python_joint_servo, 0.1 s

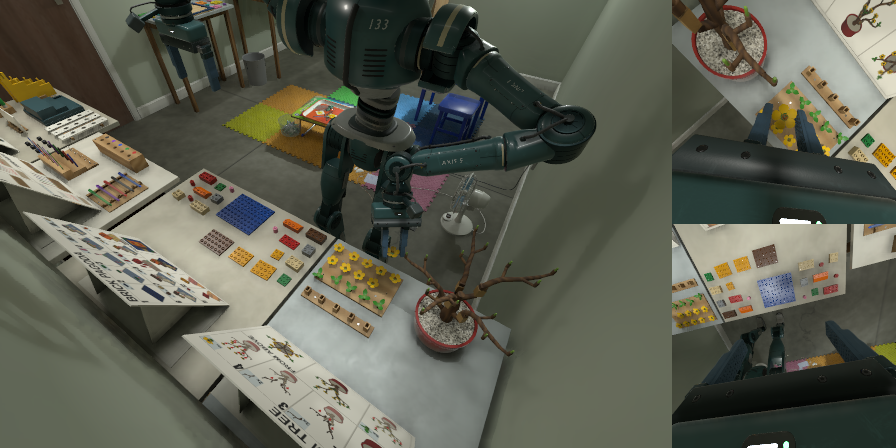R joints -24 138 32 108 -49 77 -143, 408 -266 455, 0 0 -100, 0 -100 0, 110. L joints 76 64 -107 127 38 -79 112, 399 301 174, 38 27 -88, 58 -81 1, 31. Torso joints 492. Base. Camera 839 421 779, -54 -36 -76, -56 83 1
right.servo_j([-0.419, 2.401, 0.565, 1.881, -0.858, 1.350, -2.502])
right.gripper.move(0.110)
left.servo_j([1.330, 1.113, -1.874, 2.215, 0.671, -1.379, 1.946])
left.gripper.move(0.031)
torso.move(0.492)
base.move(0.000, 0.000, 0.000)

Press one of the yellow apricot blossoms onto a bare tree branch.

right.servo_j([-0.419, 2.402, 0.565, 1.882, -0.858, 1.350, -2.501])
left.servo_j([1.433, 1.214, -1.797, 2.302, 0.802, -1.435, 1.806])
left.gripper.move(0.027)
